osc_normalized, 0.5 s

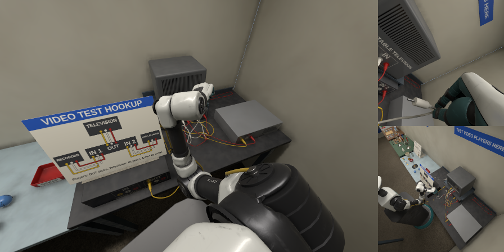R 364 -382 352, 3 -60 -80, 72 -54 44, 0, tips 15 41 126, 17 55 126, 6 45 63, -10 43 56, -22 42 51. Base. Head -38 45. Camera 67 -53 669, 53 -43 -73, -62 -79 1

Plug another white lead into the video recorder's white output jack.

[-0.229, -0.148, -0.271, -0.112, 0.118, -0.241, 0.99, 0.000, 0.000, 0.000, 0.000, 0.000, 0.000, 0.000, 0.000, 0.000, 0.000, 0.000, 0.000, 0.000, 0.000, 0.000, 0.000, 0.000, 0.000, 0.000, 0.000]
